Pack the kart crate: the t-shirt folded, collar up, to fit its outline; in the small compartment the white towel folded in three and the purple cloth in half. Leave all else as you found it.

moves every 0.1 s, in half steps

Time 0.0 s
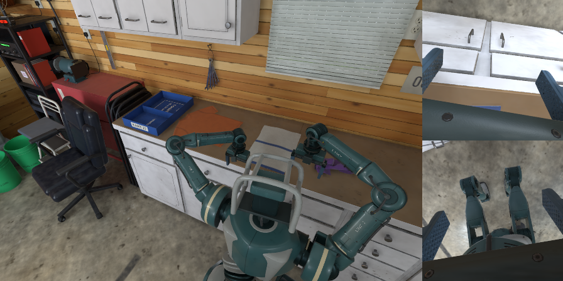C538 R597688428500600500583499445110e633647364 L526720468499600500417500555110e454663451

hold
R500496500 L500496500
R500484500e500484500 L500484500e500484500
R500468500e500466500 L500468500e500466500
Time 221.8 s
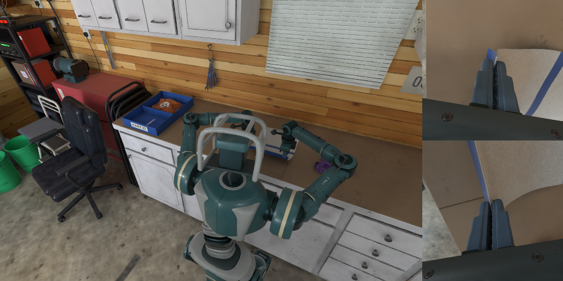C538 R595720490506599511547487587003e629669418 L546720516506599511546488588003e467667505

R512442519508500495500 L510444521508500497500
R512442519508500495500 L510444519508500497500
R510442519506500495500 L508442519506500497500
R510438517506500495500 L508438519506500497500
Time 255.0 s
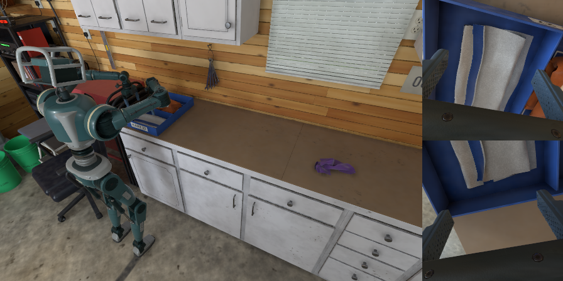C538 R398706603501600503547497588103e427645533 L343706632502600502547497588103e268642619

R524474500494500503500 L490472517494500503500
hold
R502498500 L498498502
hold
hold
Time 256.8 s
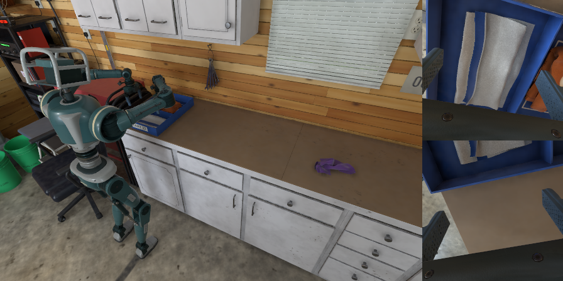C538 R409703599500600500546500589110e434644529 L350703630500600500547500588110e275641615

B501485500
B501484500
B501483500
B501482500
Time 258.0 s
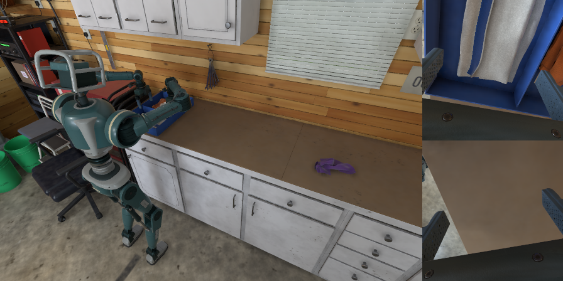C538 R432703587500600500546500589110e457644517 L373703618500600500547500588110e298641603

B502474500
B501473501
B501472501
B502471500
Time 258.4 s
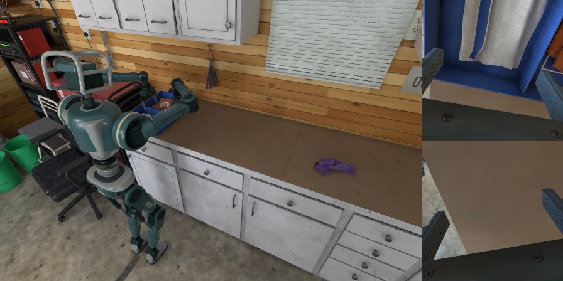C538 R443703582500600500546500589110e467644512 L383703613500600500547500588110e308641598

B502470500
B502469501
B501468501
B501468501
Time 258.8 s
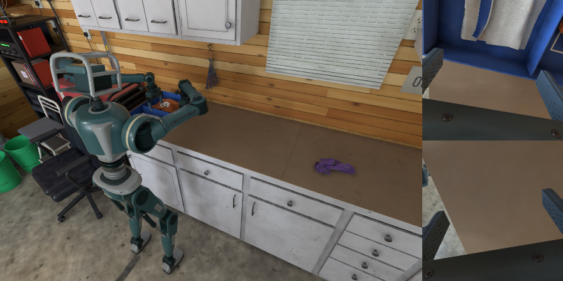C538 R455703576500600500546500589110e479644506 L395703607500600500546500589110e320641592

B502468500
B502467500
B502465501
B502465501
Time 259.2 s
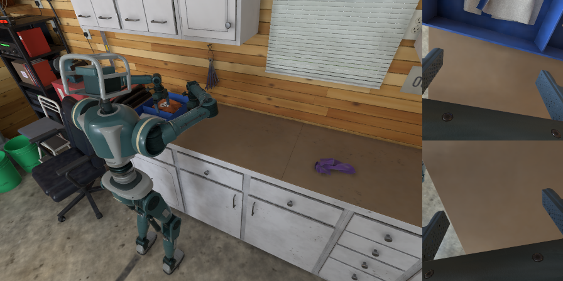C538 R468703570500600500546500589110e492644500 L408703601500600500546500589110e333641585

B502465501
B502464500
B502463500
B502462501
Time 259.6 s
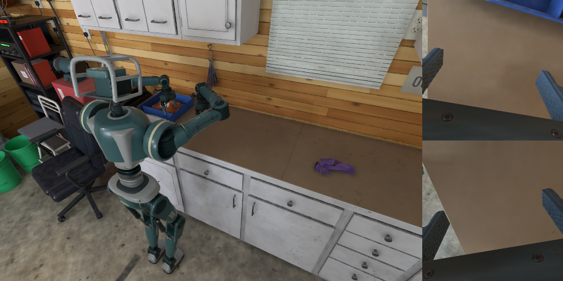C538 R482703563500600500546500589110e506644493 L423703594500600500546500589110e347641578

B502462501
B502462501
B502462501
B502461501
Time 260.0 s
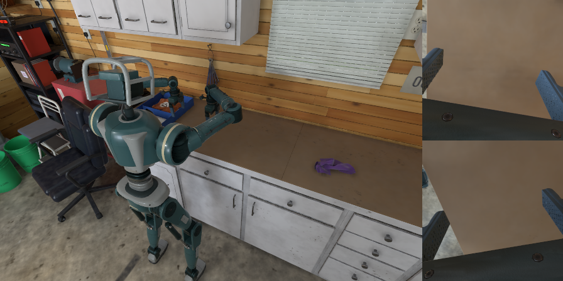C538 R497703556500600500545500589110e521644486 L437703586500600500546500589110e361641571

B502460500
B502460500
B502460501
B502460501
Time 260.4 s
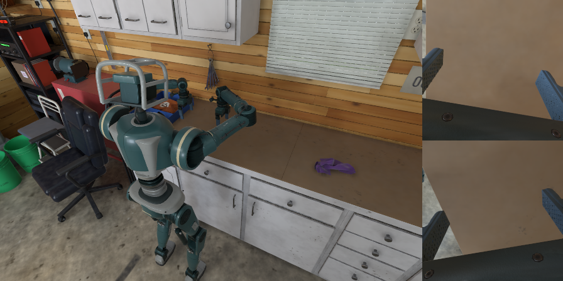C538 R512703548500600500545500589110e537644479 L453703579500600500546500589110e377641563

B502459501
B502459501
B502459501
B502459500
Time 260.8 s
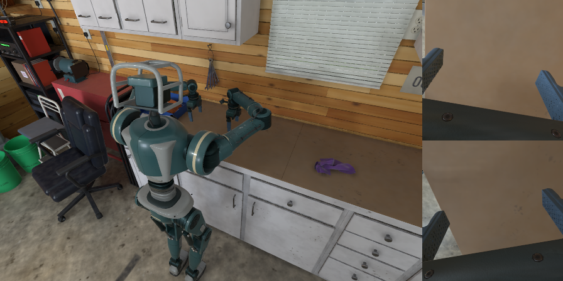C538 R528703540500600500545500589110e553644471 L468703571500600500545500589110e392641555

B502458500
B502458501
B502458501
B502458501
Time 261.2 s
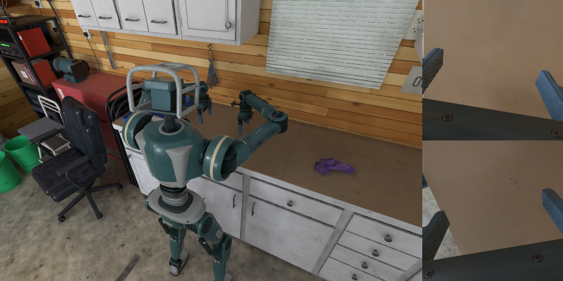C538 R544703532500600500545500589110e569644463 L484703563500600500545500589110e409641547

B502459501
B503459501
B503458501
B502458501
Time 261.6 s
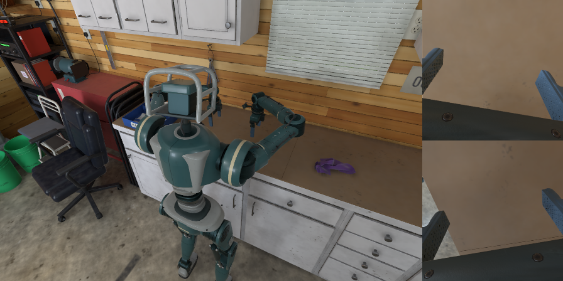C538 R560703525500600500545500590110e585644456 L500703555500600500545500589110e425641539

B502458500
B502459500
B502459501
B502459501
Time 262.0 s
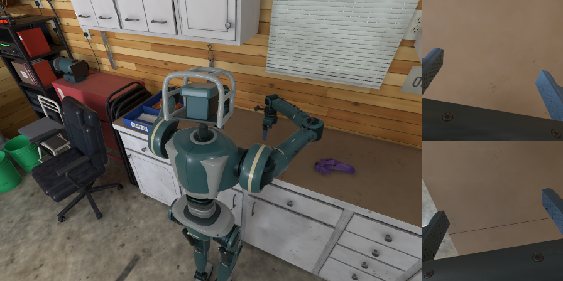C538 R576703517500600500544500590110e601644448 L516703547500600500545500589110e441641531

B502459501
B502460501
B502460501
B502460500
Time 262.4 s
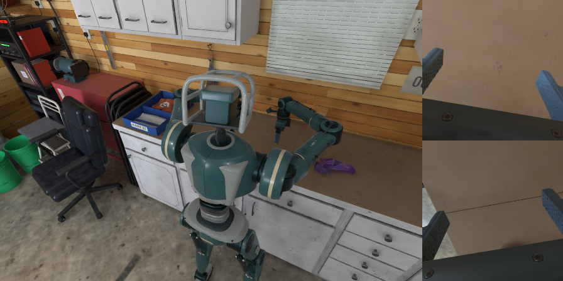C538 R592703510500600500544500590110e617644441 L532703540500600500545500589110e456641523

B502460500
B502461501
B502461501
B502462501
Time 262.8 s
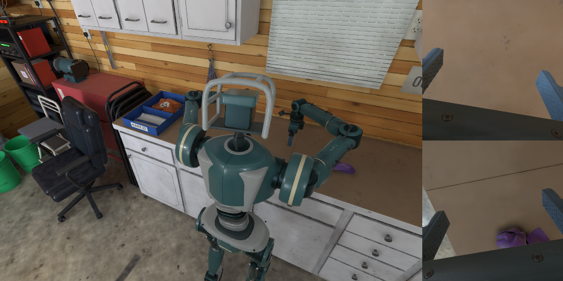C538 R607703503500600500544500590110e633644434 L547703533500600500545500590110e472641516

B502462501
B502463501
B502463500
B502464500
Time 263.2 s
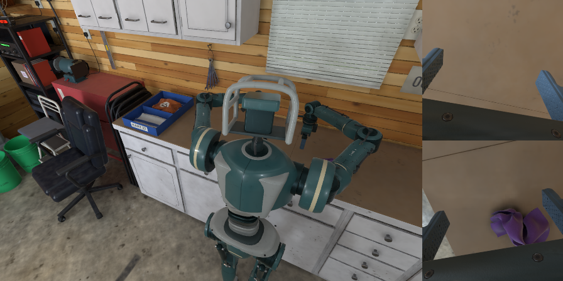C538 R622703496500600500544500590110e647644427 L562703526500600500544500590110e486641509

B502464501
B502465501
B502466501
B502467500
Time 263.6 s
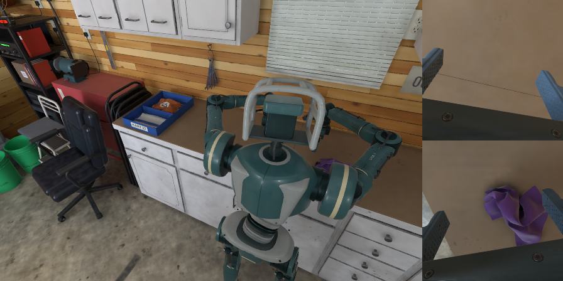C538 R635703490500600500544500590110e661644421 L575703519500600500544500590110e500641502

B502467500
B501468501
B501468501
B502469500
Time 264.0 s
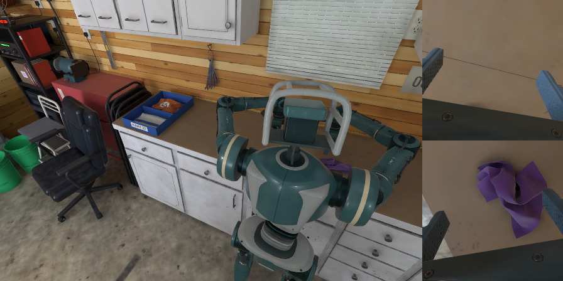C538 R648703484500600500544500590110e674644415 L587703513500600500544500590110e512641496

B502470500
B502471501
B501472501
B501473500
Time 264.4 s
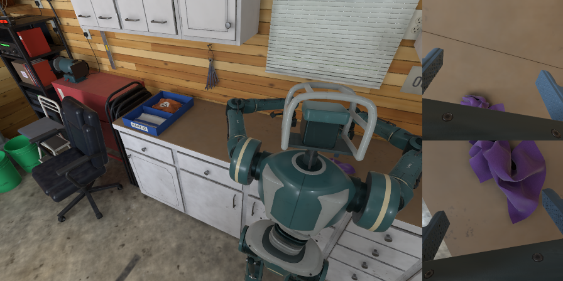C538 R659703479500600500543500590110e686644410 L599703508500600500544500590110e524641491

B501474500
B502475501
B501475501
B501476500
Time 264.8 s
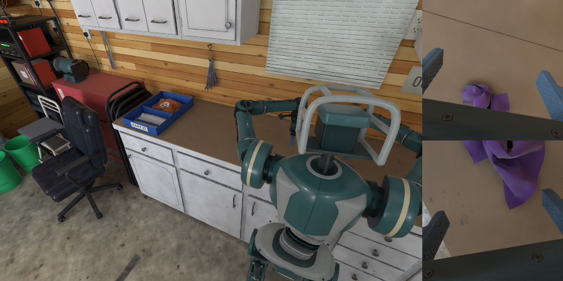C538 R669703474500600500543500590110e696644405 L608703504500600500544500590110e534641486

B501477500
B501478500
B501479501
B501480501
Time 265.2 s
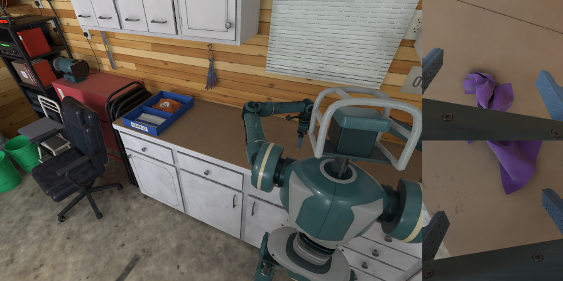C538 R677703470500600500543500590110e704644401 L617703500500600500544500590110e542641482

B501481500
B501482500
B501484500
B501485501
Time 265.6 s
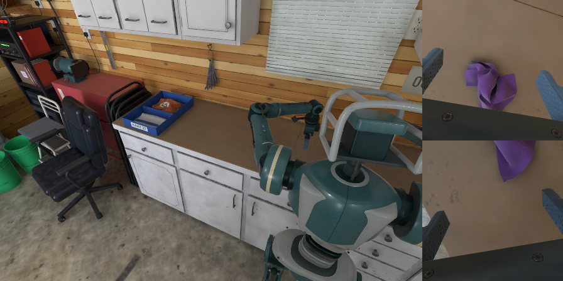C538 R684703467500600500543500590110e711644398 L624703497500600500544500590110e549641478

B501486500
B501486500
B501487500
B500488501
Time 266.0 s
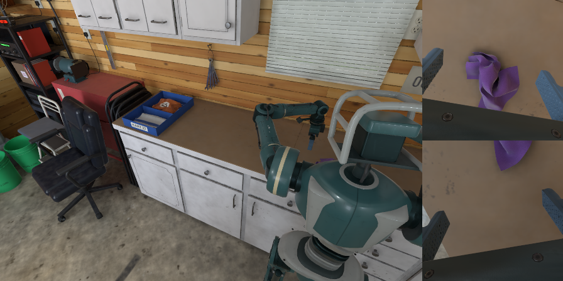C538 R689703465500600500543500590110e717644396 L629703494500600500543500590110e555641476

B500490500
B501491500
B501492500
B500493500
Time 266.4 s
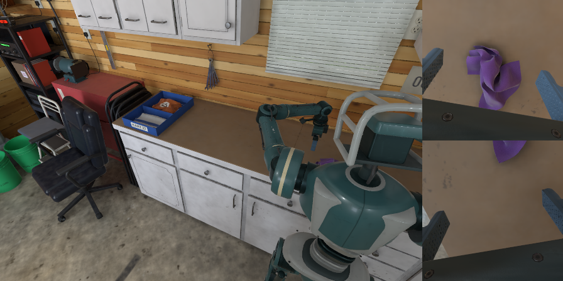C538 R693703463500600500543500590110e721644394 L632703493500600500543500590110e558641474

B500495500
B500496500
B500497500
B500498500
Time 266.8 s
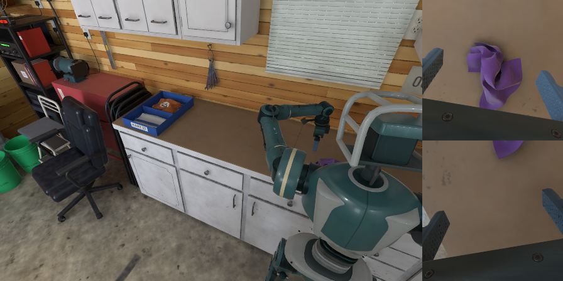C538 R694703463500600500543500590110e722644393 L634703492500600500543500590110e560641473

hold
hold
R498508504500514500494 L506508503500496500494
R499516506500530500488 L517518506500494500488
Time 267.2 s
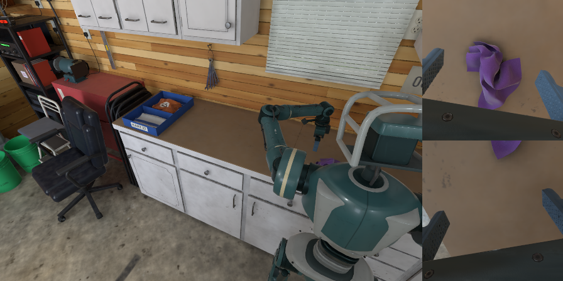C538 R694704463500600500549500587106e722644393 L635704492500600500542500591104e561642473

R499520508500536500500 L521522506500492500500
R497520508500536500491 L519520506500492500492
R497520508500536500500 L519520508500492500500
R497520508500536500494 L519520508500492500494
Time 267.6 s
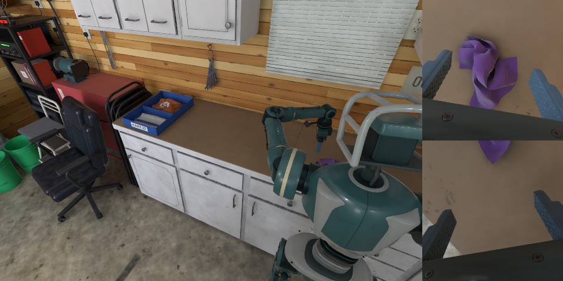C538 R694708465500600500571500570088e721647395 L639709494500600500537500593087e566644474

R497520508500536500500 L519520506500492500500
R497520508500534500494 L519520506500492500494
R497518508500534500500e491502511 L519520506500494500500
R499518508500536500495 L519520506500494500494
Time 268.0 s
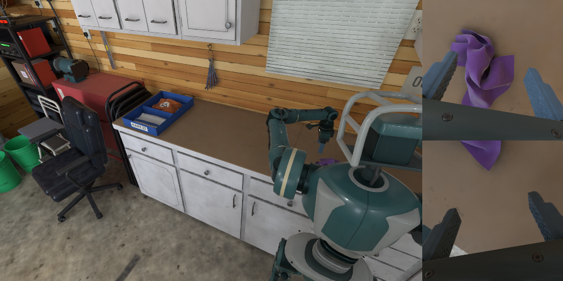C538 R693712467500600500587500549076e719648397 L643713495500600500532500595075e571647473

R499518508500536500500 L519520506500492500500
R499520508500536500494 L519520506500492500493
R497518508500534500500 L519520506500492500500
R497520508500534500494 L519520508502492500494
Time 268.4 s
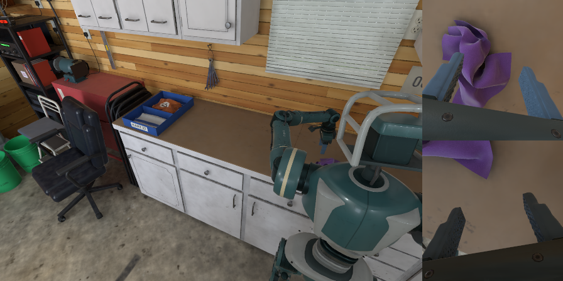C538 R692717468500600500597500524065e718650399 L647717496500600500526500597062e576649473

R497520508500536500500 L519520508502492500500
R497518508500536502494 L519520506500492500494
R497518508500536502500 L519520506500494500500
R497520508500534500494e491502509 L519520506500494500494
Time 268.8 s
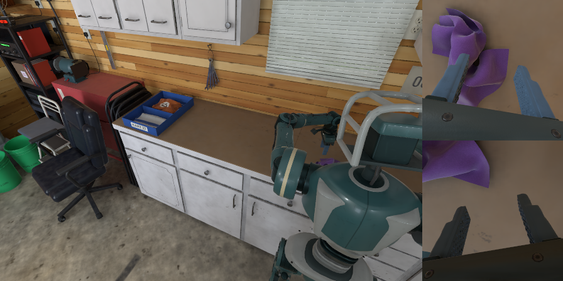C538 R692721470500600500600500497053e716653400 L651722498500600500521500598050e581652472

R497520508500534500500 L519522506500492500500e521510492
R499516508500536500494 L519520506500492500494e525508491
R497518506500536500500 L519518508500492500500
R499520508500536500495 L519520506500492500494
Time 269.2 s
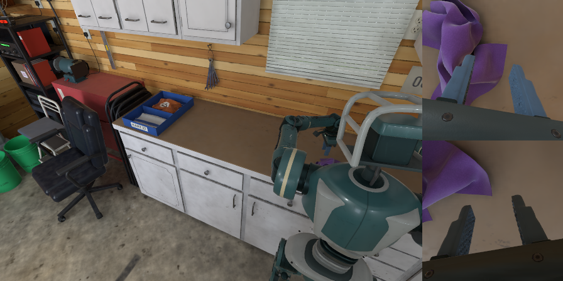C538 R691725472500600500596500470041e714654402 L655726499500600500514500599037e587655470

R499520508500534500500 L519522506500492500500
R497518508500532500500 L517520508500494500500
R496510504500520500500 L511512505
R500502502
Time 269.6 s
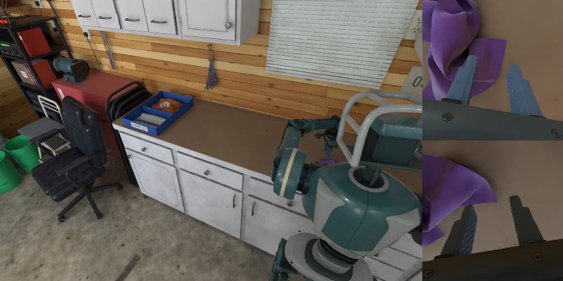C538 R691728473500600500588500453040e712656403 L658729500500600499511501599036e592658468

L500500500502498500500
R500500500
R500500500500500500500
R500502500500500500497
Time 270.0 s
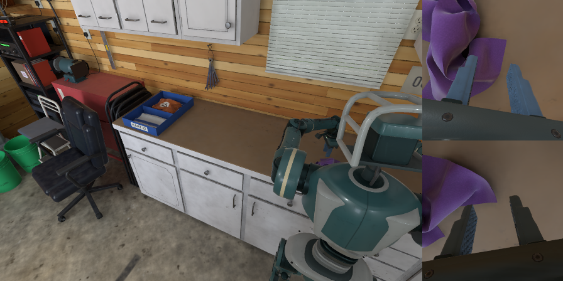C538 R691728473500600500588500453040e712656403 L658729500500600500510500599036e592658468

R500514500500496500500 L498514502
R498528502500490500500 L498528504500500498497
R496536502500488500500 L500534504
R496536502500490500500 L500534504
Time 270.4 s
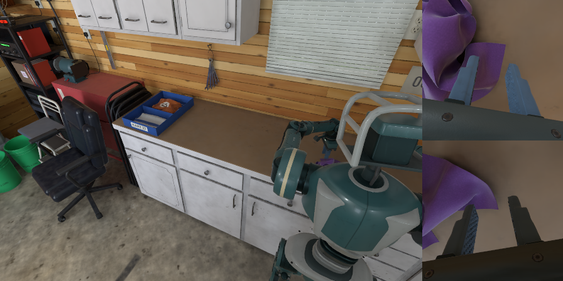C538 R690734474500600500591500459037e711659404 L658735501501600500510500599033e592661467

R500534502500494500500 L500530502
R500534500 L500528500
R500532500 L502526500
R500530500 L502524500
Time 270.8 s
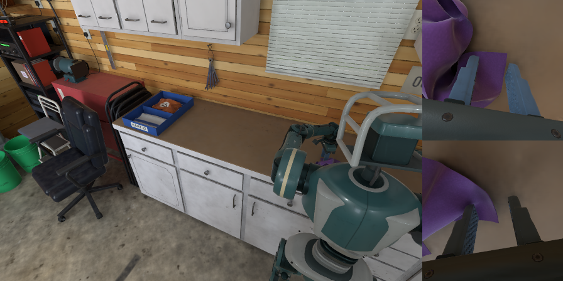C538 R690741474500600500592500461037e710663405 L658741501501600500511500599033e594665466

R500518500 L500516500
hold
hold
hold
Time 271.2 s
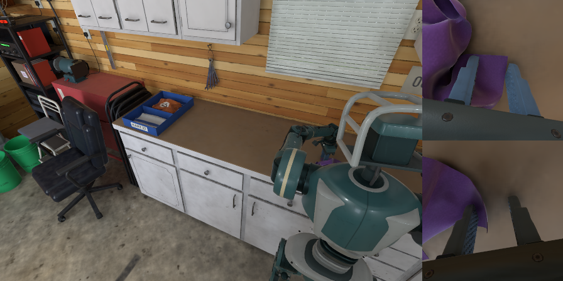C538 R690743474500600500592500461037e709665405 L658742501501600500510500599033e595666465

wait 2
R500502500 L500502500
R500504500 L500504500
R500506500 L500506500
R500506500 L500508500
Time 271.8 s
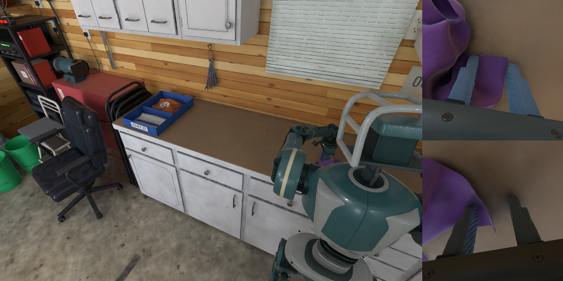C538 R690743474500600500592500461037e709665405 L658743501501600500510500599033e595666465

R500506500 L500508500
R500508500 L500508500
R500508500500500500493 L500510500498500500496
hold
